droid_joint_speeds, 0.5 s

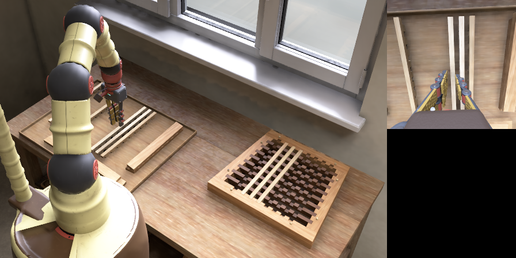R joints -35 32 36 78 0 34 36, 533 348 61, -1 0 -100, -3 -100 0, 20. Torso joints 259. Base. Camera -485 -761 1388, 59 43 -68, 58 -81 0

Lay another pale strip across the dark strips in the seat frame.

[0.00, 0.03, 0.00, -0.02, 0.00, -0.02, 0.00, 0.85, 0.000, 0.000, 0.000, 0.000]
